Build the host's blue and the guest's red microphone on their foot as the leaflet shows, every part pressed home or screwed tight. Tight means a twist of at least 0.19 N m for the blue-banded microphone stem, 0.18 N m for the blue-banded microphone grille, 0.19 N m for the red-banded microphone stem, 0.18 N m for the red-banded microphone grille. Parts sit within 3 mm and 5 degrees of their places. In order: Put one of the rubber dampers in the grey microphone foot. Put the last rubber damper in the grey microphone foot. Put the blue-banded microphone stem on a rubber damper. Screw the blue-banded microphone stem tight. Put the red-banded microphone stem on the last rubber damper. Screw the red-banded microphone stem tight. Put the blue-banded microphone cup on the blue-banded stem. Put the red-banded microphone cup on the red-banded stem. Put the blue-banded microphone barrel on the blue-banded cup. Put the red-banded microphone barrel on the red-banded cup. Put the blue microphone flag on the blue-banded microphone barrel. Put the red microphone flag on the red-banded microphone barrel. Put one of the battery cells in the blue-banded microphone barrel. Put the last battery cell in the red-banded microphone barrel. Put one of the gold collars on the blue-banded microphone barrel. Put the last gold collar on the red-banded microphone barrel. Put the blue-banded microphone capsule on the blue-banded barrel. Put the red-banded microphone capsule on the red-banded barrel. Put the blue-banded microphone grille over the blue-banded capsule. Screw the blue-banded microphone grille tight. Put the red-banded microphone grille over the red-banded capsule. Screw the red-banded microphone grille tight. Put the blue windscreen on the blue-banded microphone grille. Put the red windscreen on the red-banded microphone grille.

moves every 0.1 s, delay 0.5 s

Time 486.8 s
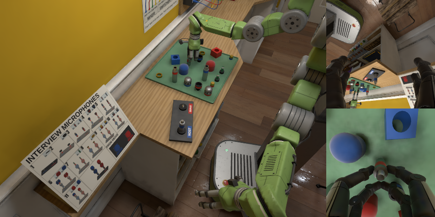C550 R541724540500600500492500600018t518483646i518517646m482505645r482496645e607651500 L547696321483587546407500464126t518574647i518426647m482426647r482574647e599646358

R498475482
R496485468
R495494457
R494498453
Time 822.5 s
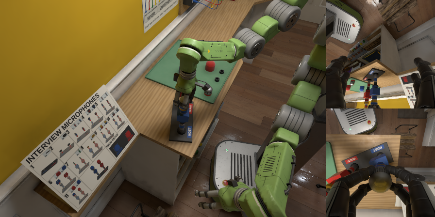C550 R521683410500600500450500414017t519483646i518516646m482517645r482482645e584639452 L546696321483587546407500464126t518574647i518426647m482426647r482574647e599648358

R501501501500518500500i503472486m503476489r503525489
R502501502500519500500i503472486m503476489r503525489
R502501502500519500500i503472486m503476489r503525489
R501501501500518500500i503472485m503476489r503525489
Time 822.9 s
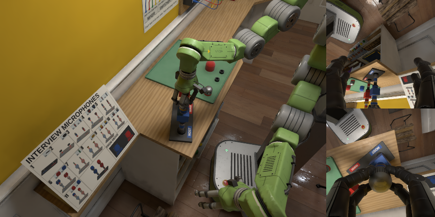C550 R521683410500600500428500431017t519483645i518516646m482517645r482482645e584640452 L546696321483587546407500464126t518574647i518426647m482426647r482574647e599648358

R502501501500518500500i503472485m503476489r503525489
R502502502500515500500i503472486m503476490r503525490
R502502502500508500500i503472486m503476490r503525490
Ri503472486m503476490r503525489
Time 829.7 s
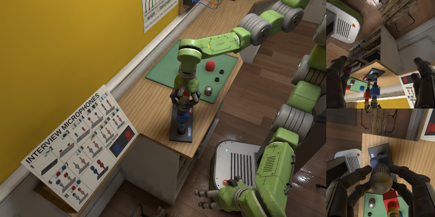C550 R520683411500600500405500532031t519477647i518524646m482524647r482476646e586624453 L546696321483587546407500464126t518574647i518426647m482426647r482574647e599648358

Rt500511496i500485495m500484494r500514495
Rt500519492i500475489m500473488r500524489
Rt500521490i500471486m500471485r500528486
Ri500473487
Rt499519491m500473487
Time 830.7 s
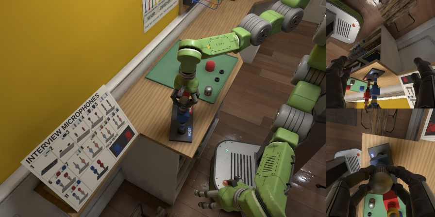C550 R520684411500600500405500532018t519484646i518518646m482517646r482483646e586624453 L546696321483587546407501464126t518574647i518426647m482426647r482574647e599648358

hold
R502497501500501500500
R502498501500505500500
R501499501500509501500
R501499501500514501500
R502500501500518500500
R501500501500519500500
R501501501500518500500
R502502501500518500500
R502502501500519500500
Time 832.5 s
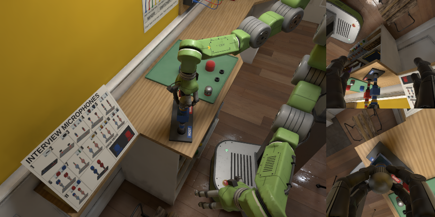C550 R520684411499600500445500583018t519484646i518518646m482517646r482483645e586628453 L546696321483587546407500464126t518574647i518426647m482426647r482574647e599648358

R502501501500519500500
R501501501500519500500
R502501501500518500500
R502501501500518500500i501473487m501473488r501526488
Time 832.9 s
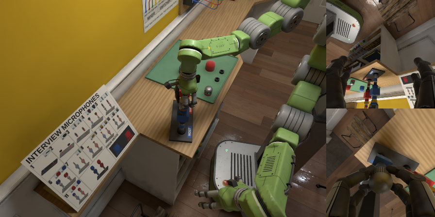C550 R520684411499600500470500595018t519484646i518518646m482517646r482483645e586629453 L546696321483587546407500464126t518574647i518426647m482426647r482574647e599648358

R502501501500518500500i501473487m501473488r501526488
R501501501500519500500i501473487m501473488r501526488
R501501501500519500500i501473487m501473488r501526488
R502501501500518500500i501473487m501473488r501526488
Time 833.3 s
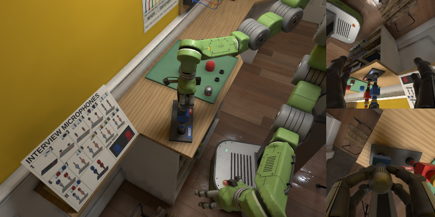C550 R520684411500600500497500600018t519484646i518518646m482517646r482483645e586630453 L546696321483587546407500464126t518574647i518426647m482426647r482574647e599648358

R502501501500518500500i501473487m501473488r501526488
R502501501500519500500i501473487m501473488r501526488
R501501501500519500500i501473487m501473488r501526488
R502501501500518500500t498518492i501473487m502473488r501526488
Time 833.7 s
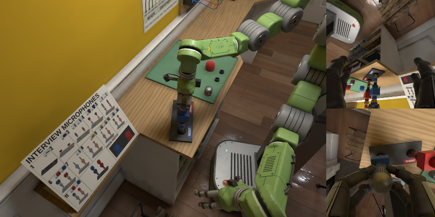C550 R520684411500600500525500597018t519484646i518518646m482517646r482483645e586631453 L546696321483587546407500464126t518574647i518426647m482426647r482574647e599648358

R502501501500518500500i502473487m502473488r502526488
R502501501500519500500i502473487m502473488r502526488
R501501501500519500500i502473487m502473488r502526488
R501501501500518500500i502473487m502473488r502526488
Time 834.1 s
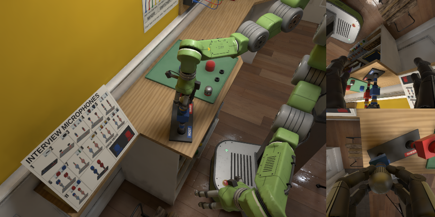C550 R521684411499600500551500586018t519484646i518518646m482517646r482483645e586632452 L546696321483587546407500464126t518574647i518426647m482426647r482574647e599648358

R502500501500518499500i502473487m502473488r502525488
R502501501500519499500i502473487m502473488r502525488
R502501501500519500500i502473487m502473488r502526488
R502501501500518500500i502473487m502473487r502525488
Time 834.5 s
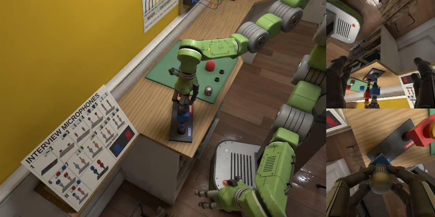C550 R521684411499600500572500569018t519484646i518518646m482517646r482483645e586633452 L546696321483587546407500464126t518574647i518426647m482426647r482574647e599648358

R502501501500518500500i502473487m502473487r502525488
R502500501500518500500i502473487m502473488r502525488
R502500501500518500500i502473487m502473488r502525488
R502501501500519500500i502473487m502473488r502526488
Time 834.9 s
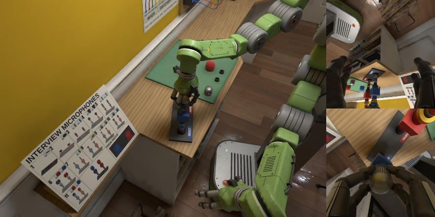C550 R521684411500600500589500546018t519484646i518518646m482517646r482483645e585634452 L546696321483587546407500464126t518574647i518426647m482426647r482574647e599648358

R502501501500519500500i502473487m502473488r502525488
R502501501500518500500i502473487m502473488r502525488
R502500501500518500500i502473487m502473488r502525488
R502500501500519500500i502473487m502473488r502525488
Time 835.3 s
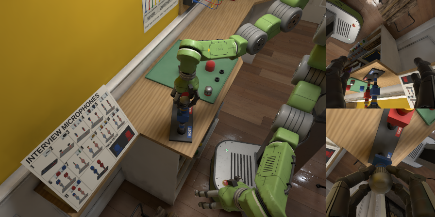C550 R521684411500600500598500520018t519484646i518517646m482517646r482483645e585635452 L546696321483587546407500464126t518574647i518426647m482426647r482574647e599648358

R501501501500519500500i502473487m502473488r502526488
R502501501500518500500i502473487m502473488r502525488
R502500501500518500500i502473487m502473488r502525488
R502500501500518500500i502473487m502473488r502525488
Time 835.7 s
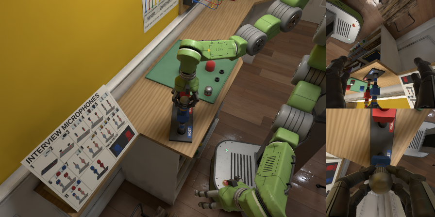C550 R521684411500600500600500493018t519484646i518517646m482517646r482483645e585635452 L546696321483587546407500464126t518574647i518426647m482426647r482574647e599648358

R501501501500518500500i502473487m502473488r502526488
R502501501500519500500i502473487m502473488r502526488
R502500501500519500500i502473487m502473488r502525488
R502500501500518500500i502473487m502473488r502525488
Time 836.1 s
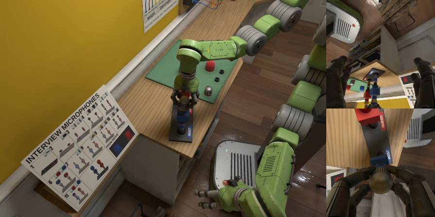C550 R521684411500600500594500465018t519484646i518517646m482517646r482483645e585636452 L546696321483587546407500464126t518574647i518426647m482426647r482574647e599648358

R501500501500518500500i502473487m502473488r502525488
R501500501500519500500i502473487m502473488r502525488
R502500501500519500500i502473487m502473488r502525488
R502501501500518500500i502473487m502473488r502525488
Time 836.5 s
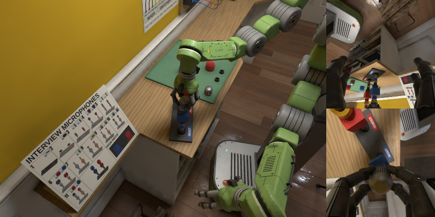C550 R521684411500600500580500441018t519484646i518517646m482517646r482483645e585637452 L546696321483587546407500464126t518574647i518426647m482426647r482574647e599648358

R501500501500518500500i502473487m502473488r502525488
R502500501500518500500i502473487m502473488r502525488
R502500501500519500500i502473487m502473488r502525488
R501500501500519500500i502473487m502473488r502525488
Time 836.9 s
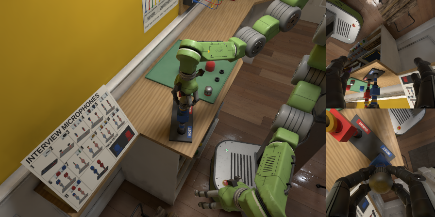C550 R521684411500600500561500421018t519484646i518517646m482517646r482483645e585638452 L546696321483587546407500464126t518574647i518426647m482426647r482574647e599648358

R501500501500518500500i502473487m502473488r502525488
R502500501500518500500i502473487m502473488r502525488
R502500501500518500500i502473487m502473488r502525488
R501500501500519500500i502473487m502473488r502525488
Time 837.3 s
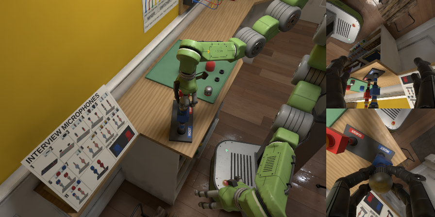C550 R521684411500600500537500407018t519484646i518517646m482517646r482483645e585638452 L546696321483587546407500464126t518574647i518426647m482426647r482574647e599648358

R501500501500519500500i502473487m502473488r502525488
R502500501500518500500i502473487m502473488r502525488
R502500501500518501500i502473486m502473487r502525488
R501500500500519501500i502473486m502473487r502525488
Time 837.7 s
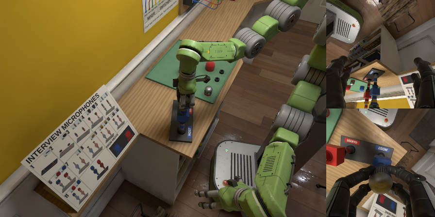C550 R521684411501600500510500401018t519484646i518517646m482517646r482483645e584639452 L546696321483587546407500464126t518574647i518426647m482426647r482574647e599648358

R501500501500519500500i502473487m502473488r502525488
R502500501499518500500i502473487m502473488r502526488
R501500501499518500500i502473487m502473488r502525488
R501500501500515500500i502473487m502473488r502525488
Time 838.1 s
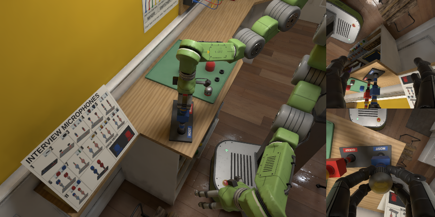C550 R521684411500600500482500402018t519484646i518517646m482517646r482483645e584640452 L546696321483587546407500464126t518574647i518426647m482426647r482574647e599648358

R502500501500508500500i502473487m502473488r502525488
Ri502473487m502473488r502525488
Ri502473487m502473488r502525488
R501500501500500500500i502473487m502473488r502525488
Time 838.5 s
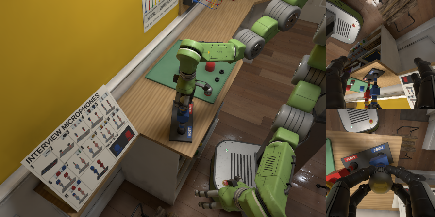C550 R521684410500600500456500410018t519484646i518517645m482517646r482483645e584640452 L546696321483587546407500464126t518574647i518426647m482426647r482574647e599648358

Ri502473487m502473488r502525488
Ri502473487m502473488r502525488
R501500501500500500500i502473487m502473488r502525488
R501500501500503500500i502473487m502473488r502525488
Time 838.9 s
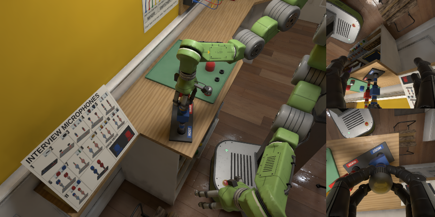C550 R521684410500600500446500416018t519484646i518517645m482517646r482483645e584640452 L546696321483587546407500464126t518574647i518426647m482426647r482574647e599648358

R501500501500507500500i502473487m502473488r502525488
R502500501500509500500i502473487m502473488r502525488
R502500501500510500500i502473487m503473488r502525488
R501500501500511500500i502473487m503473488r503525488
R501500501500512500500i502473487m503473488r503525488
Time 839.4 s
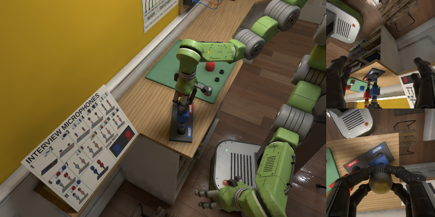C550 R521684410500600500444500417018t519484646i518517645m482517646r482483645e584640452 L546696321483587546407500464126t518574647i518426647m482426647r482574647e599648358

R502500501500512500500i503473487m503473488r503525488
R502500501500511500500i503473487m503473488r503525488
R501500501500511500500i503473487m503473488r503525488
R501500501500512500500i503473487m503473488r503525488
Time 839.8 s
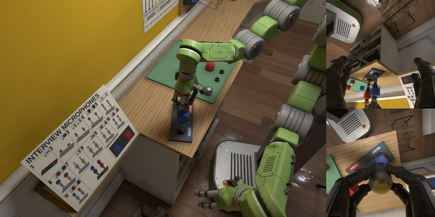C550 R521684410500600500432500427018t519484646i518517645m482517646r482483645e584640451 L546696321483587546407500464126t518574647i518426647m482426647r482574647e599648358

R502500501500512501500i503473487m503473488r503525488
R502500501500511501500i503473487m503473488r503525488
R501500501500511500500i503473487m503473488r503525488
R501500501499511500500i503473487m503473488r503525488
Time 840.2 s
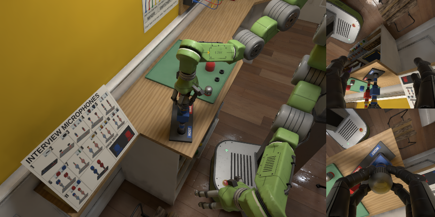C550 R521684410501600500420501440018t519484646i518517645m482517646r482483645e584640451 L546696321483587546407500464126t518574647i518426647m482426647r482574647e599648358

R501500501499511500500i503473487m503473488r503525488
R501500501500512500500i503473487m503473488r503525488
R501500501500512500500i503473487m503473488r503525488
R502500501500511500500i503473487m503473488r503525488
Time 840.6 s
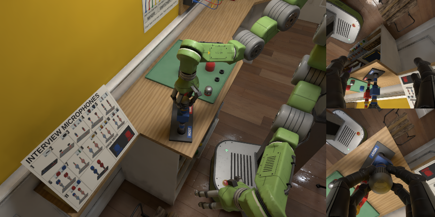C550 R521684410500600500411500455018t519484646i518517645m482517646r482483645e584641451 L546696321483587546407500464126t518574647i518426647m482426647r482574647e599648358

R501500501500511500500i503473487m503473488r503525488
R501500501500510500500i503473487m503473488r503525488
Ri503473487m503473488r503525488
Ri503473487m503473488r503525488
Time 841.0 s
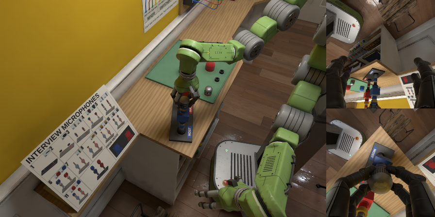C550 R521684410500600500404500471018t519484646i518517645m482517646r482483645e584641451 L546696321483587546407500464126t518574647i518426647m482426647r482574647e599648358

Ri503473487m503473488r503525488
Ri503473487m503473488r503525488
R501499501500500500500t499511496i502483494m502483494r502516494
Rt500502499i500497499m500497499r500503499
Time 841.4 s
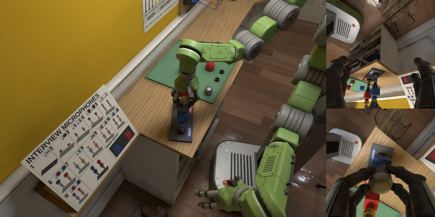C550 R521684411500600500401500484018t519484646i518517645m482517646r482483645e584641451 L546696321483587546407500464126t518574647i518426647m482426647r482574647e599648358

Rt500499500i500501500m500501500r500499500
Rt500499500i500501500m500501500r500499500
Rt500499500i500501500m500502500r500499500
Rt500498500i500502500m500502500r500498500
Rt499492500i500508500m500508500r500492500
Rt499489500i500511500m500510500r500489500
Rm500508500
Rt500497500i500504500m500504500r500496500
R502499501500496500500i500500501
R502499501500488501500i500499500
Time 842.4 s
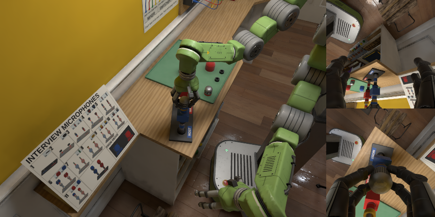C550 R520684411500600500401500484025t519480646i518521646m482521646r482479646e584641451 L546696321483587546407500464126t518574647i518426647m482426647r482574647e599648358

R502499501500476501500i500499500m500499500
R501499500500462500500
R501499500500453500500
R501498501500450500500
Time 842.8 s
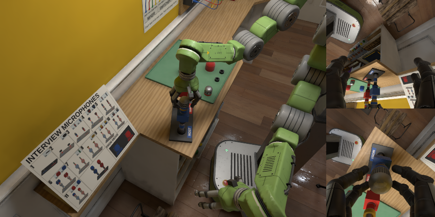C550 R520684411500600500401500483044t518470646i518530646m482529647r482470646e584641451 L546696321483587546407500464126t518574647i518426647m482426647r482574647e599648358

R502498501500449500500
R501498501500449500500
R501499501500449500500
R502499501500450500500
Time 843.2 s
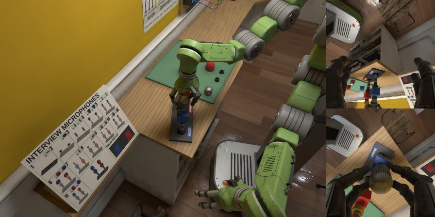C550 R521684410500600500418500443042t519471646i518529646m482529647r482470646e584641451 L546696321483587546407500464126t518574647i518426647m482426647r482574647e599648358

R502499501500450500500
R501498501500449500500
R501499501500449500500
R501498501500449500500
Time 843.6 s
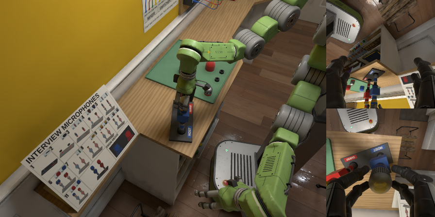C550 R521684410500600500480500402042t519471646i518529646m482529647r482470646e584639452 L546696321483587546407500464126t518574647i518426647m482426647r482574647e599648358

R501498501500449500500
R502499501500449500500
R502499501500449500500
R501498501500449500500
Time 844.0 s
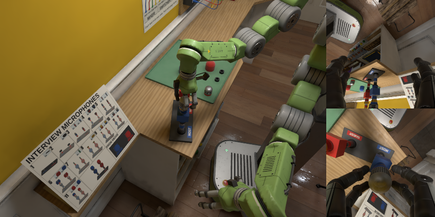C550 R521684411500600500553500415042t519471646i518529646m482529647r482470646e585638452 L546696321483587546407500464126t518574647i518426647m482426647r482574647e599648358

R501499501500449500500
R502499501500449500500
R502498501500450501500
R501498501499449501500
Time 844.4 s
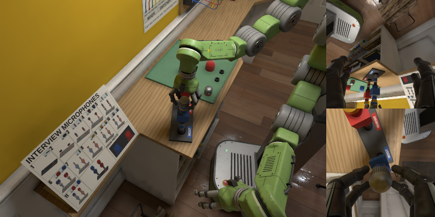C550 R521683411500600500597500475042t519471646i518529646m482529647r482470646e585636452 L546696321483587546407500464126t518574647i518426647m482426647r482574647e599648358

R502499501500453500500
R501498501500462500500
R501499501500473500500
R501499501500487500500
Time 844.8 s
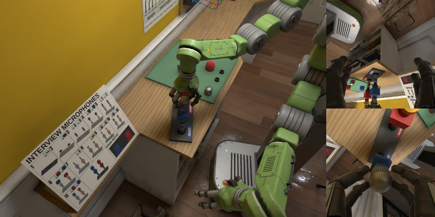C550 R521683411500600501587499549042t519471646i518529646m482529647r482470646e585633452 L546696321483587546407501464126t518574647i518426647m482426647r482574647e599648358

hold
hold
hold
hold
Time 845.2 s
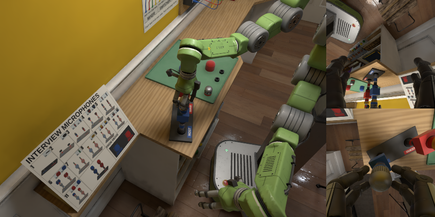C550 R521683411500600500541500591042t519471646i518529646m482529647r482470646e585631452 L546696321483587546407500464126t518574647i518426647m482426647r482574647e599648358

hold
R502500501
hold
R501500501
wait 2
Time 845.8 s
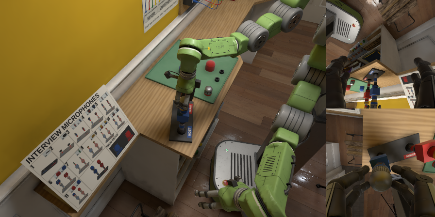C550 R521683411500600500535500593042t519471646i518529646m482529647r482470646e585631452 L546696321483587546407500464126t518574647i518426647m482426647r482574647e599648358

Rt500501500i500499500m500498500r500501500
Rt500505500i500495500m500495500r500504500
hold
Rt500505500i500495500m500495500r500504500
Rt500505500i500495500m500495500r500504500
Rt500505500i500495500m500495500r500504500
Rt500504500i500495500m500495500r500504500
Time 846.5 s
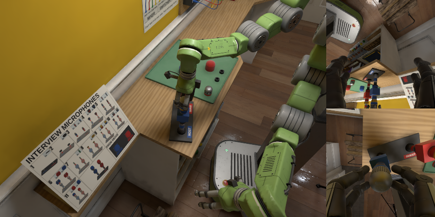C550 R521683411500600500536500593039t519473646i518528646m482527647r482471646e585631452 L546696321483587546407500464126t518574647i518426647m482426647r482574647e599648358

Rt500505500i500495500m500495500r500504500
Rt500499500i500499500m500500499r500504501
Rt500499500i500501500m500501500r500504501
Rt500503499i500497499m500496499r500501500
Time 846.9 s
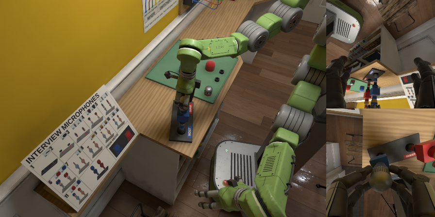C550 R521683411500600500536500593027t519479646i518522646m482521647r482476646e585631452 L546696321483587546407500464126t518574647i518426647m482426647r482574647e599648358

Rt500511496i500485495m500485495r500512495
Rt500517494i500477491m500477491r500520491
hold
hold
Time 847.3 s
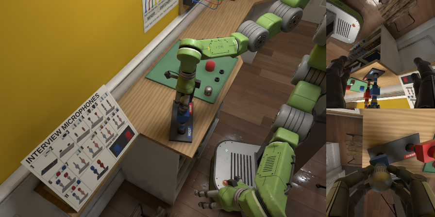C550 R521683411500600500536500593025t519479647i518521647m482521647r482480647e585631452 L546696321483587546407500464126t518574647i518426647m482426647r482574647e599648358

hold
hold
hold
R502499501500503500500
R502500501500507500500
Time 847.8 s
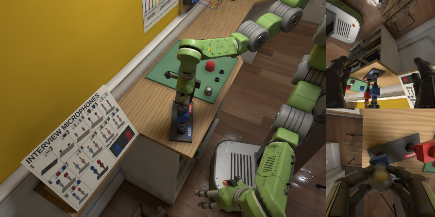C550 R521683411500600501535500593019t519483646i518518646m482517646r482482646e586631452 L546696321483587546407500464126t518574647i518426647m482426647r482574647e599648358

R501500501499511500500
R501501501499513500500
R502501501500514500500
R502501501500514500500t499516493i500477490m500477490r500520491
R501501501500514500500t499518492i500475488m500475488r500523490
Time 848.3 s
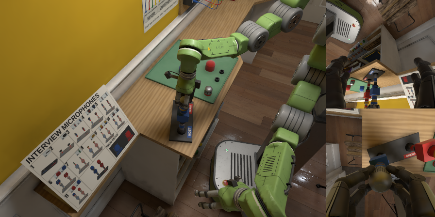C550 R521683411500600501540499592019t519483646i518518646m482517646r482482646e586631452 L546696321483587546407500464126t518574647i518426647m482426647r482574647e599648358

R501501501500514500500t499520491i500472487m500472487r500526488
R502501501500515500500
R502500501500514500500
R501500501500514500500
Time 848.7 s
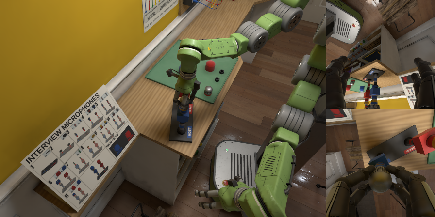C550 R521683411500600500557500582019t519483646i518517646m482517646r482482645e586632452 L547696321483587546407500464126t518574647i518426647m482426647r482574647e599648358

R501501501500514500500t499518492i500475488m500475488r500523490
R502501501500514500500t499515494i501479492m501480492r501518493
R502500501500514500500t499517493i501477490m501477490r501521492
R501501501500514500500t499519492i501474488m501474488r501524490
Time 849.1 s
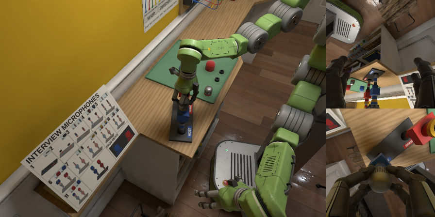C550 R521683412500600500573500568018t519483646i518517646m482517646r482482645e586633452 L546696321483587546407500464126t518574647i518426647m482426647r482574647e599648358

R501501501500514500500t499520491i501472487m501473487r501525489
R502500501500514500500m501473487
R502501501500514500500m501473487r501525489
R501501501500514500500
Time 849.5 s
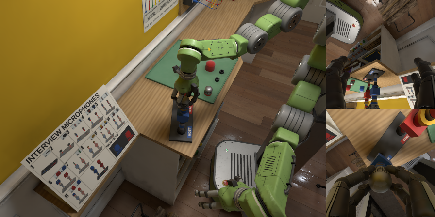C550 R521683411500600500586500551018t519483646i518517646m482517646r482482646e585634452 L547696321483587546407500464126t518574647i518426647m482426647r482574647e599648358

R501500501500514500500
R501500501500514500500
R501500501500514500500
R501500501500514500500
